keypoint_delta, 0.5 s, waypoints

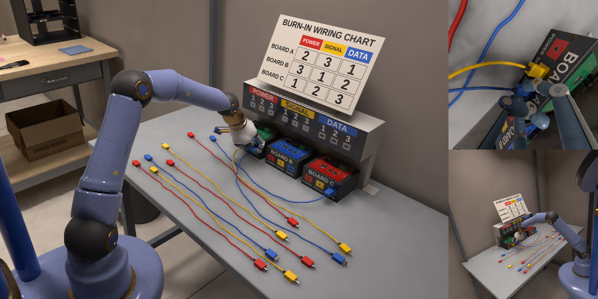R 118 669 1080, 39 85 36, 63 -53 56, 22, tips 0 28 102, 14 -2 141, -14 -2 141. Base. Camera 1569, 1 53 85, 100 -3 0

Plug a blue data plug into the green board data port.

R502501502511492509492507492i485505495m516505495
